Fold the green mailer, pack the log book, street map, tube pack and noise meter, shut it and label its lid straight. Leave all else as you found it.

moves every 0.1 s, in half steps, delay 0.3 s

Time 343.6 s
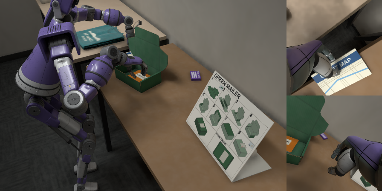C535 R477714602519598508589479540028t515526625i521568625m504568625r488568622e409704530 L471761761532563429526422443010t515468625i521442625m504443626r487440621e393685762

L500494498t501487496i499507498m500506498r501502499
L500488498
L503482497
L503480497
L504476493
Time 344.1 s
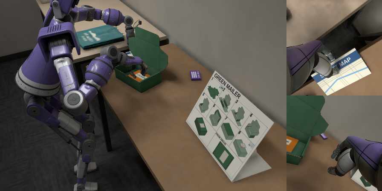C535 R477714602519598508589479540028t515526625i521568625m504568625r488568622e409704530 L471760761531563429526422443005t515464624i521443625m504443626r488440621e393685762

L504476493t501488496m501506497r500499500
L504474491
L507472487
L508472485
L508472483
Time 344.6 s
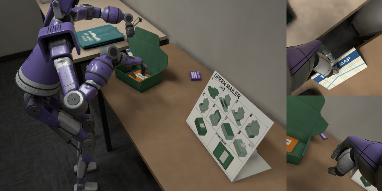C535 R477714601519598508589479540028t515526625i521568625m504568625r488568622e409704530 L471754759532563429526422443002t515462624i520444625m504445625r488441621e392683763

L509470482i500505498m500503499
L509470482
L505480487
hold
hold
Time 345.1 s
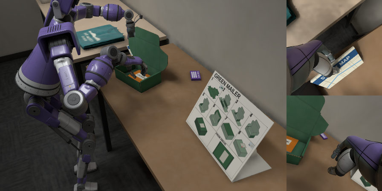C535 R477714602519598508589479540028t515526625i521568625m504568625r488568622e409704530 L473747755532563429526422443001t516462624i520445624m504446625r488440621e391681763

hold
L502462499504506501500t500486495i500507498m500504499
L503428497509514504500t500485494m500505498
L497422495512520503500i500507497
L488438491512524503500t499485494i500508497
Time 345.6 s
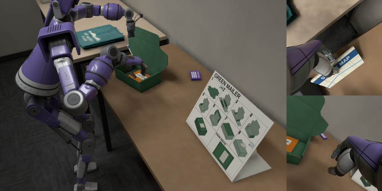C535 R477714602519598508589479540028t515526625i521568625m504568625r488568622e409704530 L474745754531563429526422442001t516462624i521445624m504446625r488440621e391680763

L476448488514526503500
L465456483514528503500
L454464476512528503500
L451470473512528503500
L454476470512528503500
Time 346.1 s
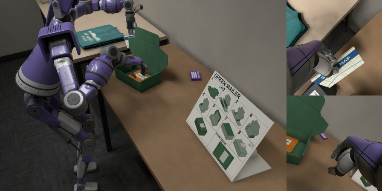C535 R478714602519598508589479540028t515526625i521568625m504568625r488568622e409704530 L470728752515572432515431430001t516462624i521445625m504446625r488440621e391675764

L461486468510528502500
L461492466506530501500
L460494463502532500500
L460494463500532500500
L460496461500532500500
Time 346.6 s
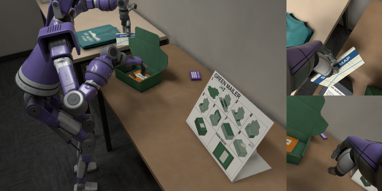C535 R477714601519598508589479540028t515526625i521568625m504568625r488568622e409704530 L457722744497579439497439421001t516462624i522445625m504446625r488440621e383671766

L461496459500532500500
L463496460502530499500
L462496462502530499500
L462498462502532500500
L467498459500530500500
